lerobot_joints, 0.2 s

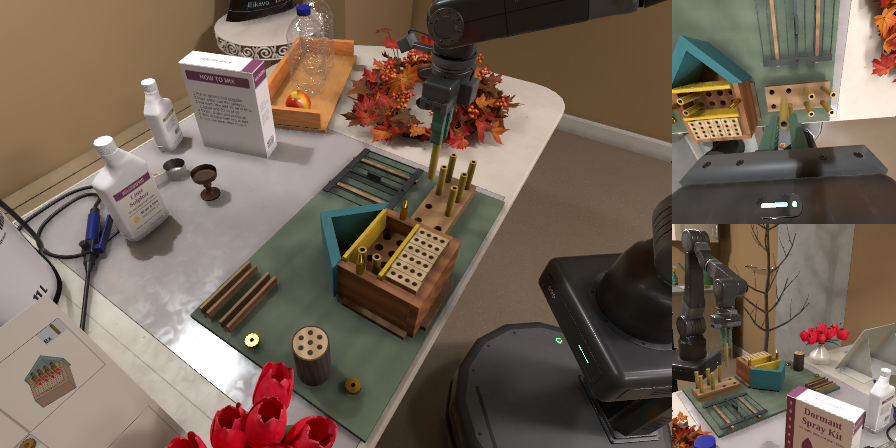R joints 30 19 91 0 70 9, 389 -264 236, 0 0 -100, -62 -78 0, 14. Torso joints 380. Camera 610 354 671, -3 -69 -73, -100 7 -2
{"j1.pos": 29.7, "j2.pos": 19.5, "j3.pos": 91.1, "j4.pos": -0.1, "j5.pos": 69.5, "j6.pos": 8.9, "grip.pos": 12, "t1.pos": 380.0}

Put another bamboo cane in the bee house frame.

{"j1.pos": 23.8, "j2.pos": 18.2, "j3.pos": 86.7, "j4.pos": 0.0, "j5.pos": 75.4, "j6.pos": 14.7, "grip.pos": 7, "t1.pos": 379.9}
